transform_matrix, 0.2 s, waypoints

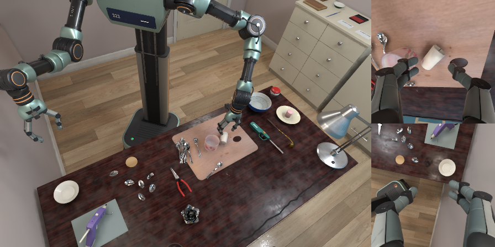R 672 -146 1063, 17 30 -94, 87 -50 0, 62, tips 0 -40 146, 12 39 146, -12 39 146. L 279 560 835, 14 -6 -99, -55 82 -13, 59, tips 0 39 146, 12 -37 147, -12 -37 146. Camera 1046 450 1830, -60 -10 -80, -25 97 7
right matrix: 0.469 0.866 0.172 0.672 0.814 -0.500 0.297 -0.146 0.343 0.001 -0.939 1.063; gripper: 0.062; thumb: 0.000 -0.040 0.146; index: 0.012 0.039 0.146; middle: -0.012 0.039 0.146
left matrix: -0.820 -0.554 0.145 0.279 -0.566 0.822 -0.063 0.560 -0.084 -0.134 -0.987 0.835; gripper: 0.059; thumb: 0.000 0.039 0.146; index: 0.012 -0.037 0.147; middle: -0.012 -0.037 0.146

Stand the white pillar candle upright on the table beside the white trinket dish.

right matrix: 0.475 0.862 0.176 0.672 0.811 -0.507 0.291 -0.146 0.340 0.005 -0.940 1.063; thumb: 0.000 -0.041 0.146; index: 0.012 0.039 0.147; middle: -0.012 0.039 0.147
left matrix: -0.927 -0.291 0.235 0.281 -0.304 0.952 -0.020 0.558 -0.218 -0.090 -0.972 0.831; index: 0.012 -0.038 0.146; middle: -0.012 -0.038 0.146
